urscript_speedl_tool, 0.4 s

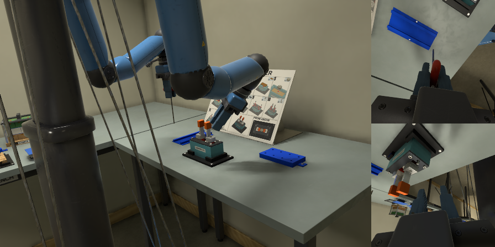R 71 289 996, -59 80 15, 5 22 -97, 27. L -84 226 1265, 0 100 0, -59 0 -81, 16. Base. Camera 1238, -3 27 96, 99 10 0

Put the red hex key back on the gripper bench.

speedl(in_tool([0.016, 0.015, 0.003, 0.42, -0.35, 0.40]), a=5) # right
rq_move(168) # right
speedl(in_tool([0.029, -0.004, 0.002, 0.00, -0.01, -0.09]), a=5) # left
rq_move(231) # left
set_base([0.000, 0.000, 0.000])
